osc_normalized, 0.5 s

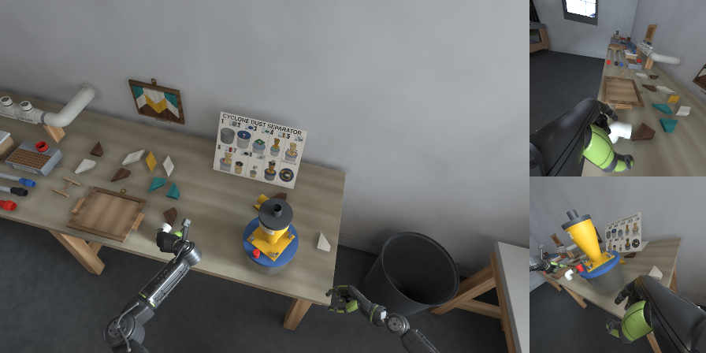R 412 -234 165, -3 85 -53, 100 4 1, 17, tips 15 24 124, 15 70 125, 6 44 74, -10 41 66, -22 40 59. L 683 363 141, 72 0 -70, 0 -100 0, 45, tips 15 -5 125, 15 -88 126, 7 -43 74, -10 -41 66, -21 -39 59. Base. Camera 81 88 1314, 60 -7 -80, -1 -100 7

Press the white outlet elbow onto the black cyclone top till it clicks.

[0.000, 0.000, 0.000, 0.000, 0.000, 0.000, 0.64, 0.000, 0.000, 0.000, 0.000, 0.000, 0.000, 0.000, 0.000, 0.000, 0.000, 0.000, 0.000, 0.000, 0.000, 0.000, 0.048, 0.241, -0.201, -0.008, 0.001, 0.202, 0.07, 0.000, 0.000, 0.000, 0.000, 0.000, 0.000, 0.000, 0.000, 0.000, 0.000, 0.000, 0.000, 0.000, 0.000, 0.000, 0.000, 0.000, 0.000]
